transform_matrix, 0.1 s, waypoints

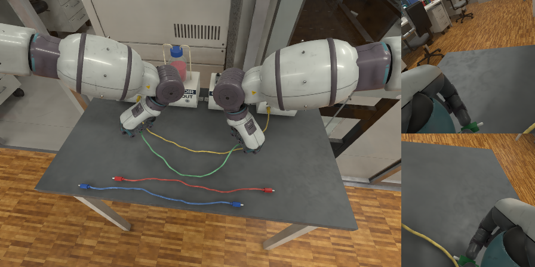R 570 -85 49, 26 15 -95, -63 -72 -29, 0, tips 24 42 133, 27 69 136, 9 56 79. L 578 287 50, 14 12 -98, 62 -79 -1, 0, tips 25 -42 133, 27 -69 135, 9 -55 79. Base. Head 7 53. Camera 164 9 629, 60 7 -80, 12 -99 0
right matrix: 0.733 -0.629 0.259 0.570 -0.674 -0.723 0.151 -0.085 0.092 -0.285 -0.954 0.049; gripper: 0.000; thumb: 0.024 0.042 0.133; index: 0.027 0.069 0.136; middle: 0.009 0.056 0.079
left matrix: 0.774 0.618 0.137 0.578 0.606 -0.786 0.120 0.287 0.182 -0.010 -0.983 0.050; gripper: 0.000; thumb: 0.025 -0.042 0.133; index: 0.027 -0.069 0.135; middle: 0.009 -0.055 0.079
base: 0.000 0.000 0.000
head: 0.122 0.926

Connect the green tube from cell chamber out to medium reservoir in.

right matrix: 0.787 -0.557 0.265 0.580 -0.610 -0.766 0.202 -0.084 0.091 -0.321 -0.943 0.051; thumb: 0.025 0.048 0.131; index: 0.028 0.064 0.133
left matrix: 0.824 0.547 0.147 0.588 0.536 -0.837 0.108 0.279 0.182 -0.010 -0.983 0.051; thumb: 0.025 -0.046 0.132; index: 0.028 -0.065 0.133
head: 0.132 0.921
